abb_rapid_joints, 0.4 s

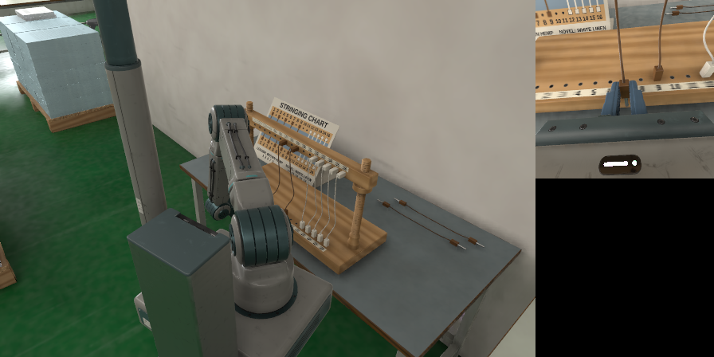R joints -49 72 7 101 -110 69 -10, 518 323 88, 88 -23 -41, -25 -97 0, 13. Torso joints 609. Base. Camera -422 -363 977, 68 49 -55, 58 -81 0
MoveAbsJ [-49.3,72.0,6.8,100.7,-110.4,68.7,-10.3], vmax, fine, tool0;
g_MoveTo 13.0;
Set_torso [608.6];
Set_base [0.0,0.0,0.0];

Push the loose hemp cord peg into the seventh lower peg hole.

MoveAbsJ [-49.8,71.1,5.1,100.7,-110.5,70.9,-10.2], vmax, fine, tool0;
g_MoveTo 0.0;
